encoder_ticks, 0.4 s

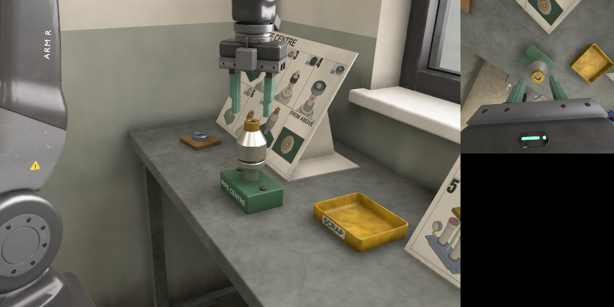R joints -18 23 82 0 75 166, 515 81 187, 0 0 -100, 53 -85 0, 50. Torso joints 380. Base. Camera 28 -523 425, 54 74 -39, 81 -59 0
1841,2313,2983,2049,2898,3939,50,380,0,0,2048

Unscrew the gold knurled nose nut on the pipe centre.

1845,2314,2991,2053,2886,4008,50,380,0,0,2048
